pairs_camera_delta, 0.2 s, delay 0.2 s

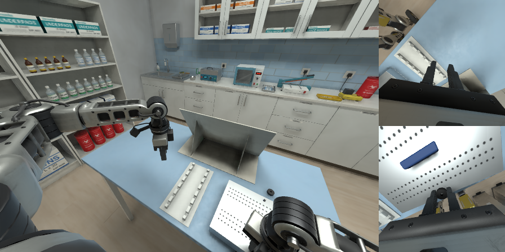R 192 349 349, 0 84 55, 69 40 -60, 24. L -104 115 519, 0 84 55, -14 -54 83, 29. Base. Camera 539, 0 -83 -55

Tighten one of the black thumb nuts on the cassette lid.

R: position x=+0 y=-1 z=+0 rotation rx=+0.0 ry=+36.7 rz=+24.2 grip=+15 | L: position x=+0 y=+0 z=+0 | base forward=+0 left=+0 turn_left=+0.0
